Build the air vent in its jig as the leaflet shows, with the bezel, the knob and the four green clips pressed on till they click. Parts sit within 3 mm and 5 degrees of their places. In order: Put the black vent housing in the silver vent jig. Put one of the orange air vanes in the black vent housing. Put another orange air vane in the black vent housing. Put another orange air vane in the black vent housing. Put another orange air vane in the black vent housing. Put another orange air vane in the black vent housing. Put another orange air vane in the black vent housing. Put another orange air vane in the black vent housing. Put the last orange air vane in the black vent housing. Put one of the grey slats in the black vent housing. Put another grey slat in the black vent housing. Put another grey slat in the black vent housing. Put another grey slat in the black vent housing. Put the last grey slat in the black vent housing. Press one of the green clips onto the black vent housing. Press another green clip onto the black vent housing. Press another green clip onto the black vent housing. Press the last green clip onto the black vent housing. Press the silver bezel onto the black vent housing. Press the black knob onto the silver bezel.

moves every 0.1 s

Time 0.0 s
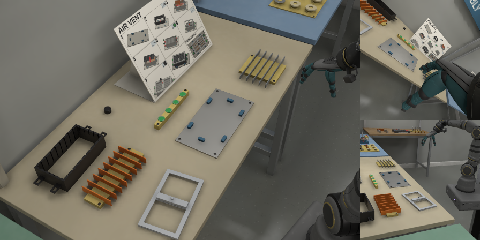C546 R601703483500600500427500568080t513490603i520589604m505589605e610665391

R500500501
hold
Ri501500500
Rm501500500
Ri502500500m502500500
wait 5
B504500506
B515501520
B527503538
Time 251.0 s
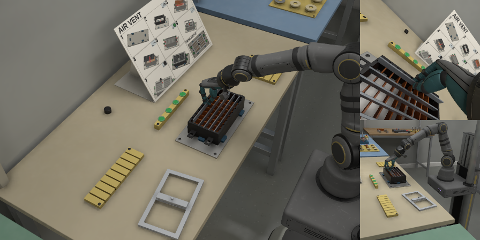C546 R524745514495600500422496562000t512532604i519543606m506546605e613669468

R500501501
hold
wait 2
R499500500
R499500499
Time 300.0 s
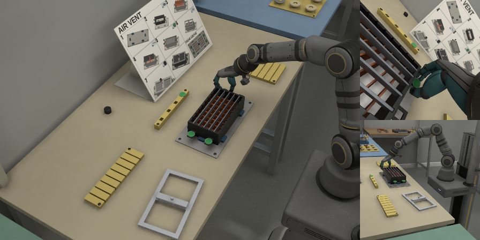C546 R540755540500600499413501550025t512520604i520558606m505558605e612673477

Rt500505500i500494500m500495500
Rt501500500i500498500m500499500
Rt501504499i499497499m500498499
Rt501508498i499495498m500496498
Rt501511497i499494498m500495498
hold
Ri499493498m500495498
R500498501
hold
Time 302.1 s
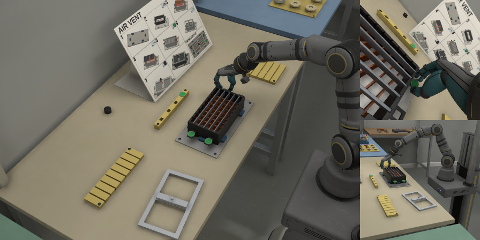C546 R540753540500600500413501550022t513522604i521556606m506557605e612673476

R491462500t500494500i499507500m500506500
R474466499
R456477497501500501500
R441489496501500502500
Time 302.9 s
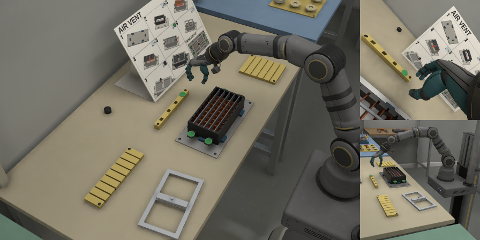C546 R516741539499600500413499550034t512516604i520563606m506563605e598680480

R461530497
R478536499
R490535500
R497528500
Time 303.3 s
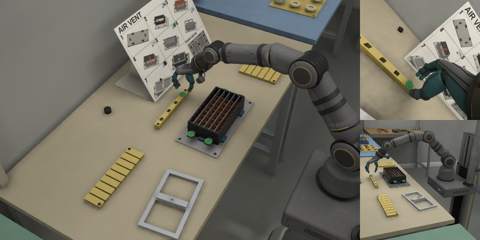C546 R503751538497600502413497550034t512516604i520563606m506563605e590686482

R499520500
R500512500
R500507500
hold
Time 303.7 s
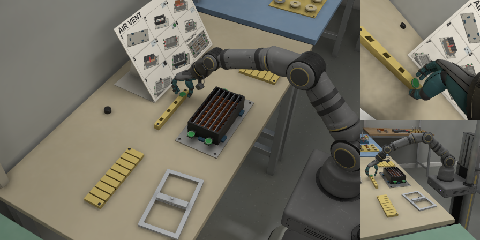C546 R503757538497600502413496550034t512516604i520563606m506563605e589688483

hold
hold
hold
R500501501500501501500
R500502502t500503500i500495499m500497500
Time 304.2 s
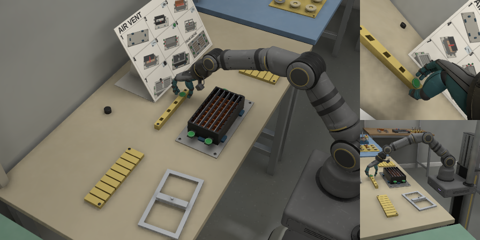C546 R503757538496600502413496550034t512516604i520563606m506563605e589688483

Rt500505500i500493499m500495500
R501501501i500494500m500495500
Rt500504500i500496500m500495500
Rt500504500i500496500m500495500
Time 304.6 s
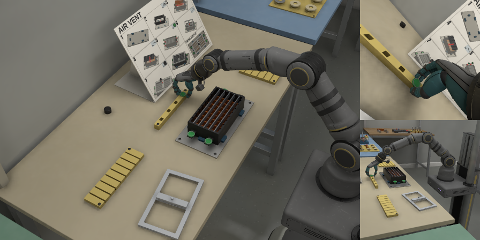C546 R503758538496600502414495550023t513521604i520556605m506557605e589688483

R500500500m500495500
Rt500504500i500500499m500499500
Rt500501500i500499500m500498499
Rt500503499i500497499m500497498
hold
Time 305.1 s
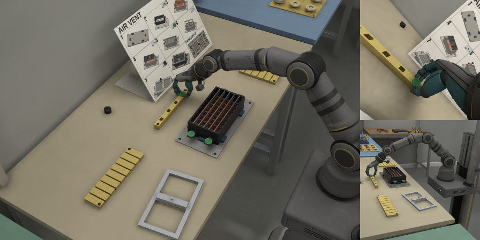C546 R503758538496600502414495550020t513523604i520555605m506555605e589688483

Rt500503499
Ri499497500
R501499500m500497500
R501493500
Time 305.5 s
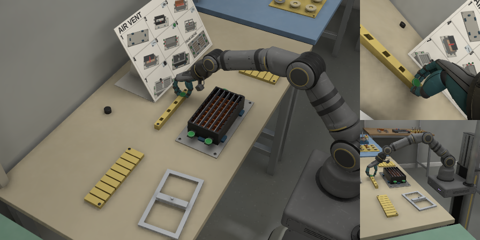C546 R503758538496600502414495550020t513523604i520555606m506555606e589688483

R501486500
R500474500
R503465500
R514460498
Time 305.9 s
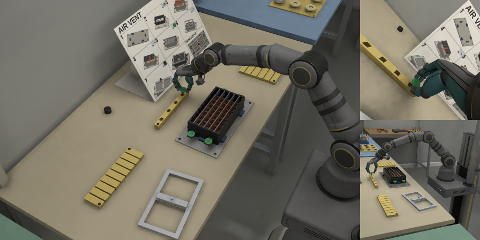C546 R503750538496600502414495550020t512522604i520554606m506555606e590686482

R528461497
R545471495
R558484494499500499500
R567494492
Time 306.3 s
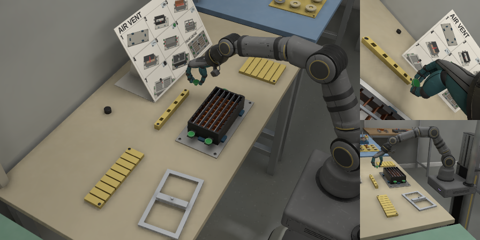C546 R515742537496600502414495550020t512522604i520554606m506555606e600677478

R570498492
R572500491
R571501492
R569504492
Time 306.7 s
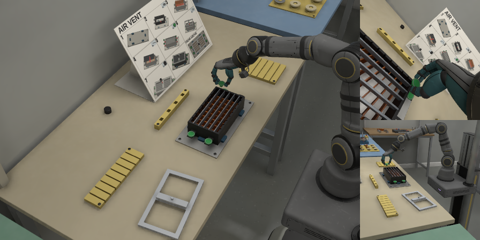C546 R537741534496600502414496550020t512522604i520554606m506555606e614669469

R563508493
R547517495
R529526497
R513527499
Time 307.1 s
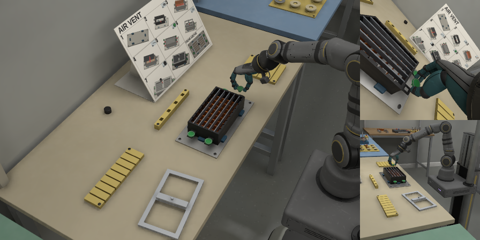C546 R553745532496600502414496550020t512522604i520554606m506555606e619667462

R505522500
R502514500
hold
hold
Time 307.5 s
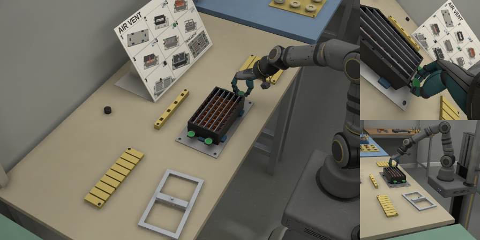C546 R554751532496600501414496550020t512522604i520554606m506555606e619667464

hold
R500501501
hold
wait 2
R498501500
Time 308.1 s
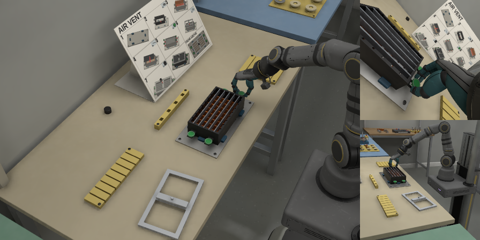C546 R555751532497600501414496550020t512522604i520554606m506555606e619667464

R498501501500499499500
R498502501
R499502501
R499502501
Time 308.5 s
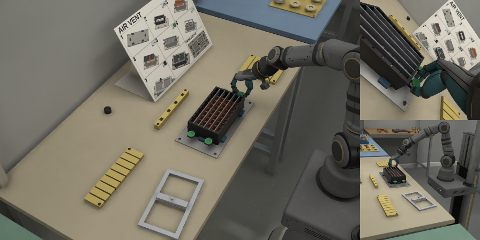C546 R554752532497600501413497550020t512522604i520554606m506555606e619667465

R499502501
R499502501
hold
hold
R500501500
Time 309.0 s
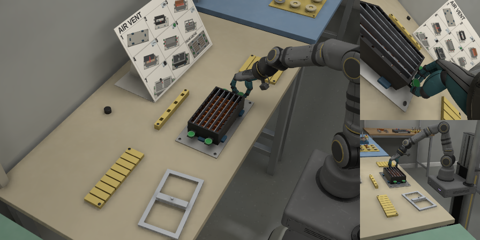C546 R554752532497600501413497550020t512522604i520554606m506555606e618668465

hold
R500501500
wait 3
Rt501502500i500499500m500499500
Rt499500500i500499500m500499500
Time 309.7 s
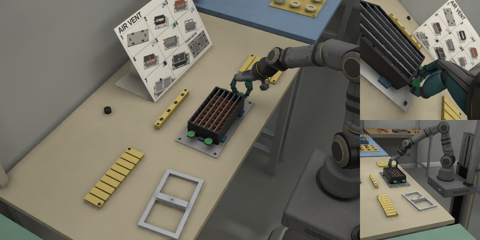C546 R554753532497600501413497550020t513522604i520555606m506555606e618668465

R500501500t500499500i500501500m500501500
Rt500498500i500502500m500502500
Rt500498500i500503500m500503500
Rt500498500i500503500m500503500
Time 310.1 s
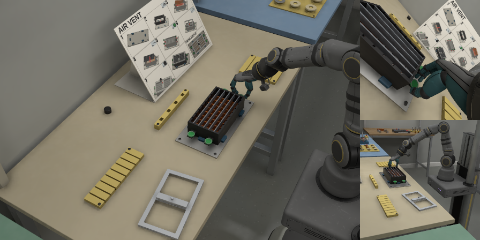C546 R554753532497600501413497550025t512520604i520557606m506557606e618668465

Rt500499500i500503500m500503500
Rm500502499
hold
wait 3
R500499500499501499500
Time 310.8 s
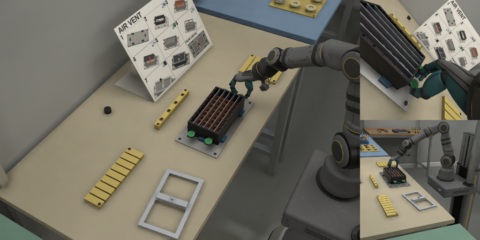C546 R554753532497600501413497550028t512519604i520559606m506559605e618668465

R501497500499501498500
R501496500499501497500t501505500i500493499m500495500
R501496500
R500497500t500505500i500494500m500495500
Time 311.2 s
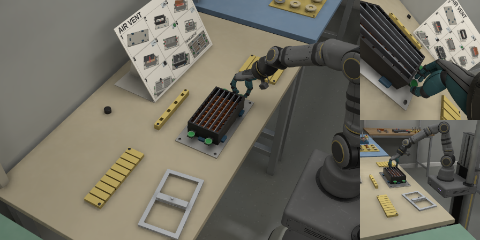C546 R554752532500600500414500551019t513523604i520553605m506555605e618668465

Rt500504500i500496500m500495500
R500500500t500504500i500496500m500495500
R500502500t500504500i500495500m500495500
R500504500t500504500m500495500
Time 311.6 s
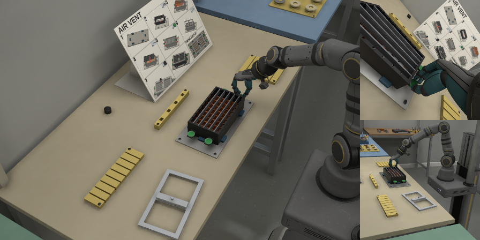C546 R554752531500600500414500551009t513527604i520549605m506549605e618667465

R500505500t500504500
R500505501t500503499i500498499
Rt500507498i499496499m499497499
R500502501t501510497i499495498m499495498
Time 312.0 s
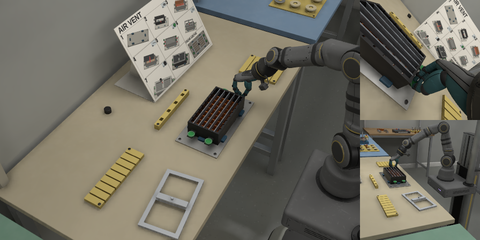C546 R554753531500600500414500551001t513531604i520545605m505546605e618668465

R500499500t501508498i499496499m499496498
R499498501t501504499i500499500m500500499
Rt500494501i500506501m500507501
R500498501t499486502i501512501m501513502
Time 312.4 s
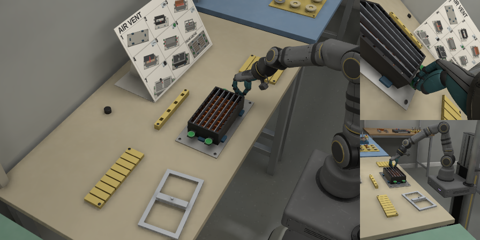C546 R554753532500600500414500551002t513533603i520547605m505548604e618668465

Rt499485502i500514501m500514502
R500499500t500489501
Ri500505500m500504500
hold
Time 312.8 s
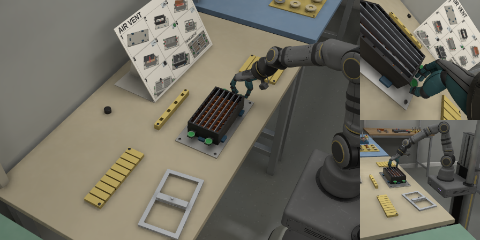C546 R554753532500600500414500551026t513520605i520559605m505559605e618668465

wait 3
R500502500
R500505500
R500507501
R500507501
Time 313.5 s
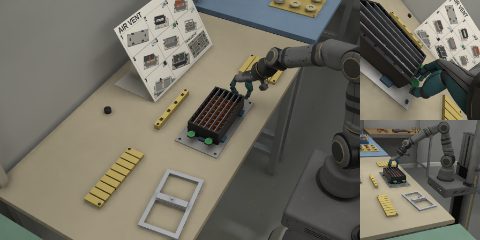C546 R554754531500600500414500551027t513520605i520559605m505559605e618668465

R500505501
hold
hold
hold
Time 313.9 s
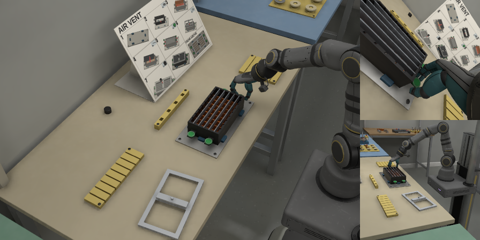C546 R554755532500600500414500551027t513520605i520559605m505559605e618668466

Rt500507500i500495500m500495500
hold
Ri500494500m500495500
Rt500502499i500498499m500499499
Rt500506498i499497499m500497499
Rt501511497i499495498m500495498
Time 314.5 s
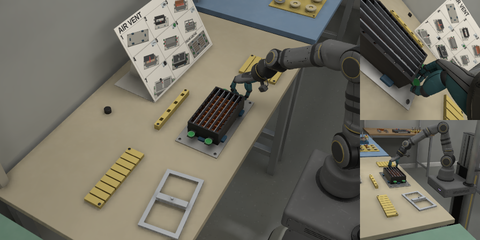C546 R554755532500600500414500551020t513524605i520556606m505556606e618668466

R500500500t501512497i499494499m500494498
hold
hold
R500498500i499494498
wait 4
Rt500505499i499497500m500497499
R500500500t499500500i500500501m500499500
Rt500499500i500501500m500501500
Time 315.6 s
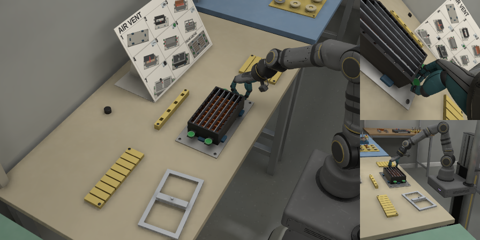C546 R554755532500600500414500551020t513524605i520557606m506556606e618668466

R500498500t500499500i500501499m500502500
R500491500t500498500i500502499m500502500
R499481500t500501500i500499500m500499500
R497468495499498500500t500495500i500504500m500504500
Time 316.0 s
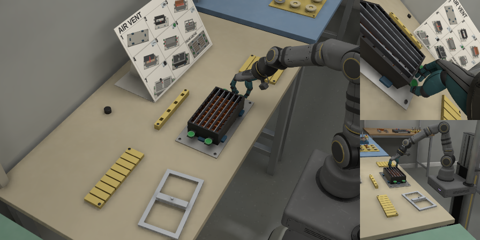C546 R554751531500600500414500551022t513523605i520558605m506558606e618668465

R493459488499494500500t500492500i500507500m500506500
R486466474500488500500i500506500
R479479461500482500500
R473491452500477500500
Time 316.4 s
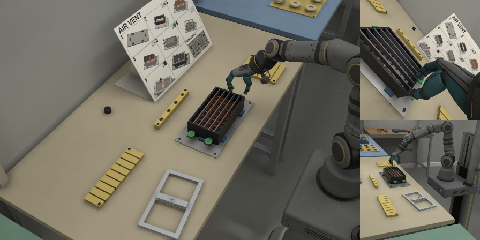C546 R550742523500600500408500539036t512515605i520564605m506564606e619666458

R471497448500475500500
R470499446499474500500
R470499445499474500500
R471500445499474500500
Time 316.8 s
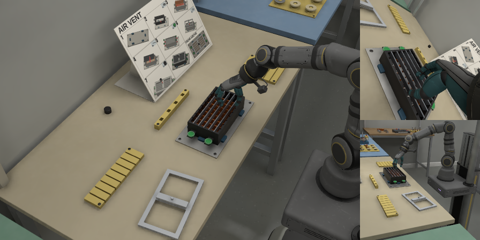C546 R540741506500600500401500511036t512515605i520564605m506564606e619666455

R471500446500475500500
R471500446500475500500
R470500446500475500500
R470500446499474500500
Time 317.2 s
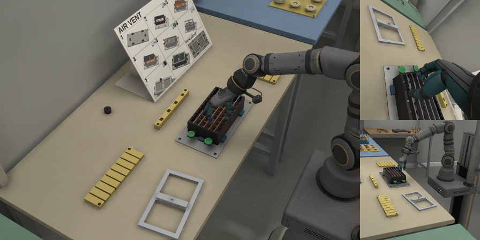C546 R530741489501600500401501484036t512515605i520564605m506564606e617666455

R470500446499474500500
R471500446499474500500
R471500445500475501500
R471500445500475501500e481508518
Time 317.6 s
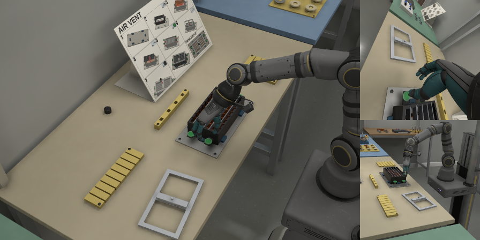C546 R522741474501600500408501460036t512515605i520564605m506564606e612667459

R471499446500475501500
R470499446499475500500
R470499446499474500500
R470499446499474500500
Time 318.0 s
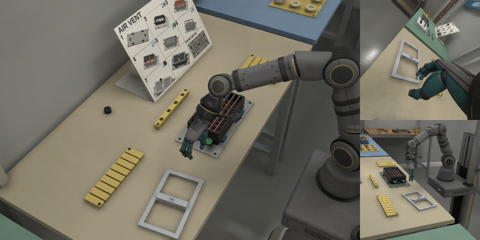C546 R511741454501600500426501433036t512515605i520564605m506564606e604671466

R471500446500475501500
R471500446500475501500
R471501446500475501500
R472506448500476500500
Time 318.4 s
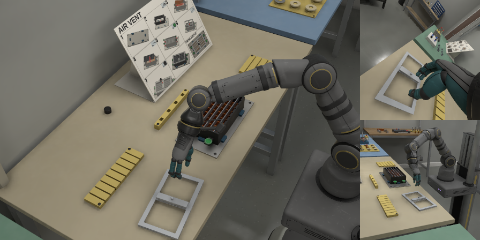C546 R501741437500600501447501415036t512515605i520564605m506564606e591678468

R474513453499478500500
R482524466500484500500
R489532480
R496531491500496501500
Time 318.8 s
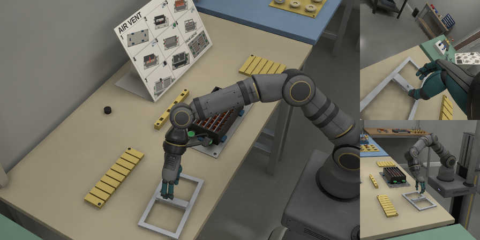C546 R495749426501600501462501407036t512515605i520564605m506564606e579688466

R499525497
R500515500
R500508501
hold
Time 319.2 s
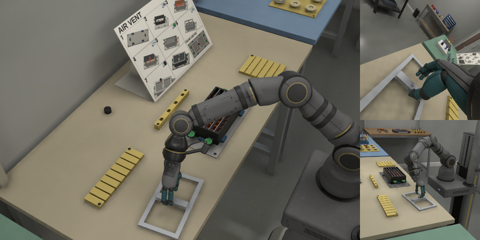C546 R495754426500600501463501407036t512515605i520564605m506564606e577690466

hold
hold
hold
R501507501
R500513502
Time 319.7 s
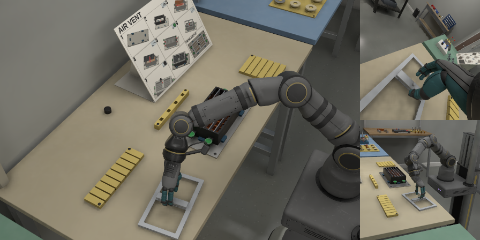C546 R495755426500600501463500407036t512515605i520564605m506564606e577690467

R500518502
R500517502
R500511502499500501500
hold
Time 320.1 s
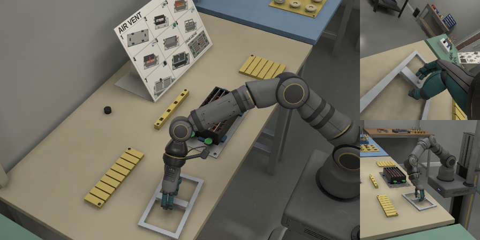C546 R495760426500600500463500407036t512515605i520564605m506564606e576692467

R500502501
R500501501500500500500
hold
Rt500505500i500497500m500496500
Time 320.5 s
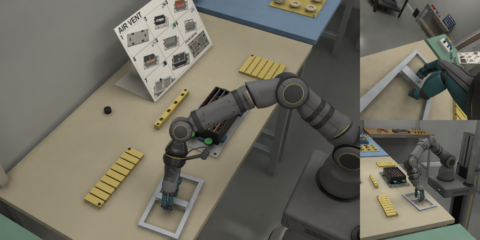C546 R495761426500600500463500407036t512515605i520564605m506564606e576692468

Rt500507500i500494500m500494500
Rt500507500m500494500
Rt500506500i500494500m500493500
Rt500505500i500494500m500493500
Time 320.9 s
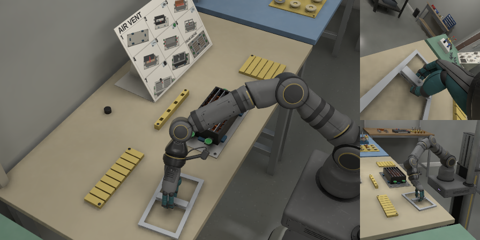C546 R495761426500600500463500407021t513523605i520557606m506556606e576692468

Rt500505500i500494500m500493499
Rt500501500i500494500m500499499
Rt500506498i499498499m500497498
Rt501511497i499497499m499495498
Rt501513496i499497498m499494498
Rt501511497i499496498
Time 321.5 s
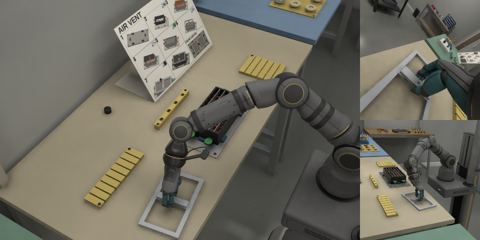C546 R495761426500600500463500407017t513525605i520554605m505554606e576692468

hold
R500498500
R500492500
R500483500
R501467501
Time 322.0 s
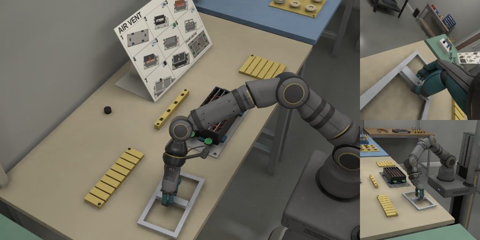C546 R495760426500600500463500407016t513525605i520554605m505554606e576691467

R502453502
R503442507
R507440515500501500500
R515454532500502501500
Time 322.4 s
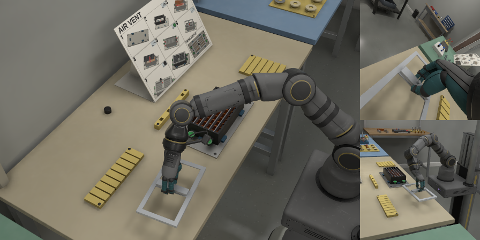C546 R495745427500600500463500407016t513525604i520554605m505553605e580687466

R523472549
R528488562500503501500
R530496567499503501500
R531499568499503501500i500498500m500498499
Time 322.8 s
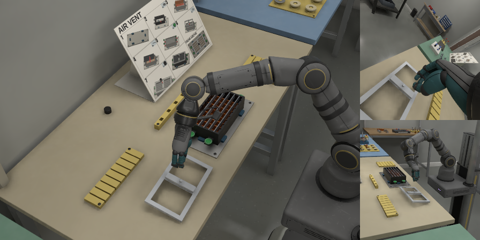C546 R503736445498600500460499408003t513533602i519551604m505549604e590680471

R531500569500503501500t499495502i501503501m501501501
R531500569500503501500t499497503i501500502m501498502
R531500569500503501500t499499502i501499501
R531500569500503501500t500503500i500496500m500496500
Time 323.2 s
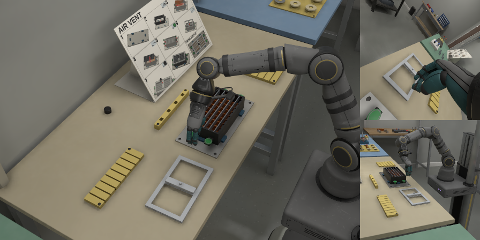C546 R512736463496600500457498410007t513531604i520552605m506548605e599677476

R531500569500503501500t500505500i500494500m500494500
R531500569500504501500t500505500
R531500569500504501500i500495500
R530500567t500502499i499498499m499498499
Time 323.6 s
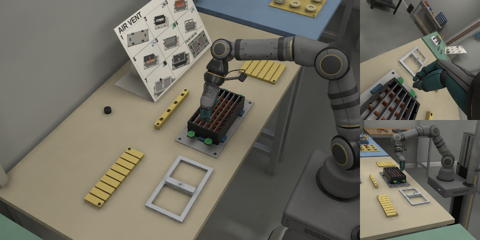C546 R523736488494600500453497412000t513535605i520545606m506543606e606677481

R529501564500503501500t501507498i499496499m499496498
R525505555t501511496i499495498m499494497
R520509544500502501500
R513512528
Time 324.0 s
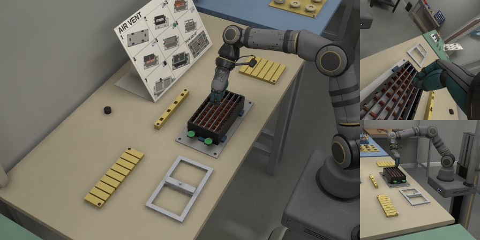C546 R532737506493600499451496413000t513537604i520543605m505542605e608680486

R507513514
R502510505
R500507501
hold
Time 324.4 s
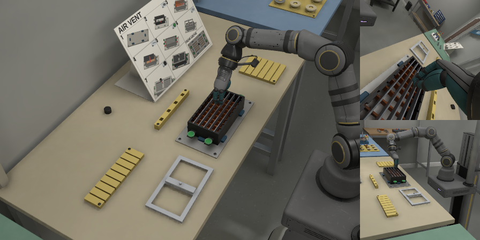C546 R533741510493600500451496413000t513537604i520543605m505542605e609681488

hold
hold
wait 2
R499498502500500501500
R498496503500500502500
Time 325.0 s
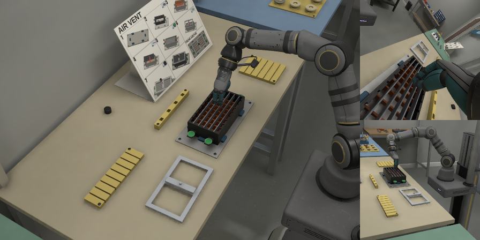C546 R533741510493600500451496413000t513537604i520543605m505542605e609681488

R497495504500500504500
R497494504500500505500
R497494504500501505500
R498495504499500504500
